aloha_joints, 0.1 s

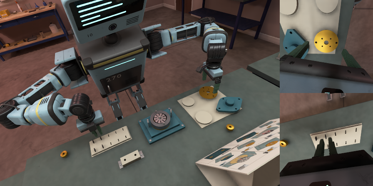R joints 118 59 -89 133 -90 90 -106, 378 -232 67, 0 0 -100, -1 100 0, 15. L joints 137 86 -107 123 92 -90 114, 384 421 78, 0 0 -100, -98 22 0, 110. Torso joints 384. Base. Camera 883 -104 676, -72 18 -67, 37 91 -16
[2.390, 1.502, -1.863, 2.150, 1.604, -1.577, 1.997, 1.00, 2.055, 1.022, -1.550, 2.323, -1.570, 1.579, -1.855, 0.14, 0.384, 0.000, 0.000, 0.000]

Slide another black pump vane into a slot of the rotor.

[2.390, 1.501, -1.863, 2.149, 1.604, -1.578, 1.997, 1.00, 2.015, 1.032, -1.570, 2.322, -1.621, 1.553, -1.851, 0.14, 0.384, 0.000, 0.000, 0.000]
